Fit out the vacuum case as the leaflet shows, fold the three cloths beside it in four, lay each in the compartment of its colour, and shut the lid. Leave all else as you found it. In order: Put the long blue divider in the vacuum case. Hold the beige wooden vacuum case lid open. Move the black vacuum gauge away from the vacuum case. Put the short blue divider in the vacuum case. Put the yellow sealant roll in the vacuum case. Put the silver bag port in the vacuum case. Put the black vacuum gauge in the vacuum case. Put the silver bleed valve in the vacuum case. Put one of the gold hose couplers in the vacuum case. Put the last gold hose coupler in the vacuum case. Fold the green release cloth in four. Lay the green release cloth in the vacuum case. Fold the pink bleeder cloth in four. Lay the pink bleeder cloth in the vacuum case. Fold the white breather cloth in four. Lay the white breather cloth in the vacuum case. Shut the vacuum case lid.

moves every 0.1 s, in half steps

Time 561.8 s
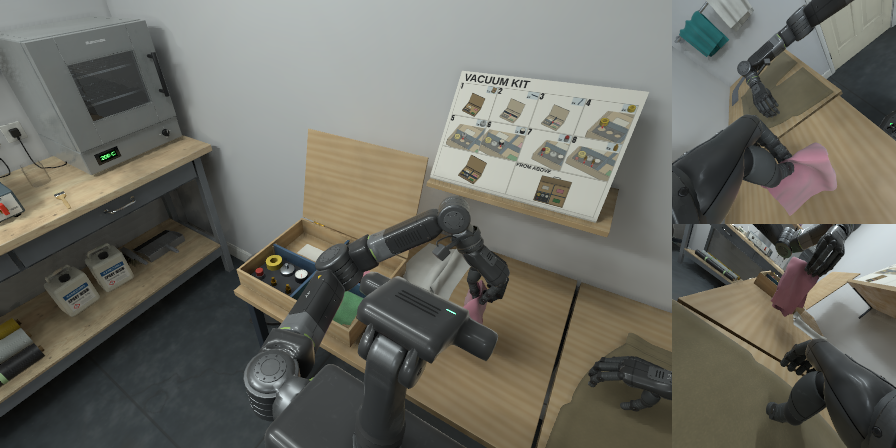C537 R642712363476595521429468563058t515510624i521583625m504583625r487584621l472586609e629676278 L573671399499600501420498561000t513465625i517451625m504450626r487453621l472451609e489661420

B502547499
B501549500
B501542500
B501526500
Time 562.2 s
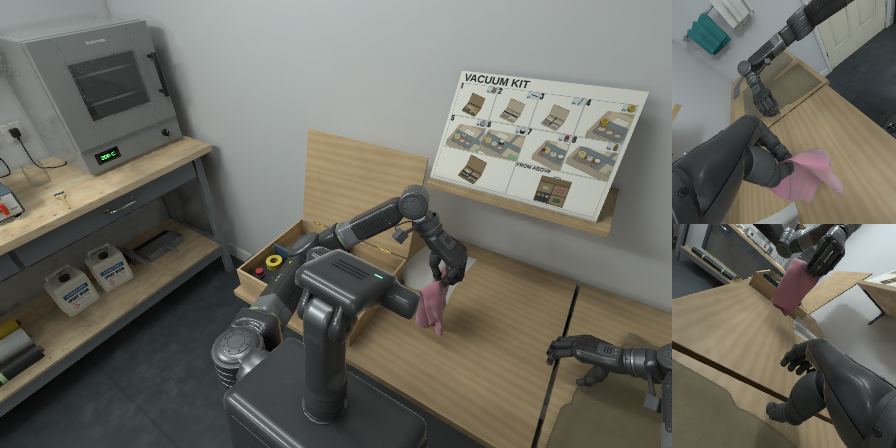C537 R624711376477595520429470563058t515510624i521583625m504583625r487584621l472586609e614676290 L555671413500600500420500560000t513465625i517451625m504450626r487453621l472451609e474661432

hold
hold
hold
hold
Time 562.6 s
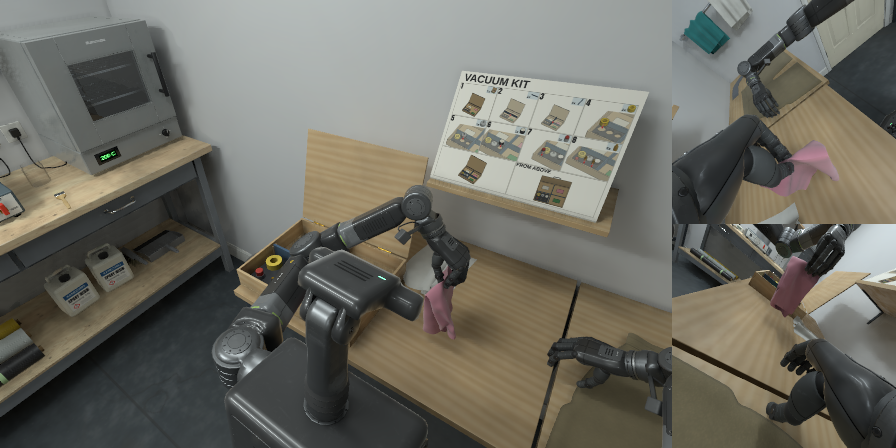C537 R626712375476595520429468563058t515510624i521583625m504583625r487584621l472586609e612676291 L557671411499600501420499561000t513465625i517451625m504450626r487453621l472451609e473661433

R490494504500500498500
R492494504
hold
hold
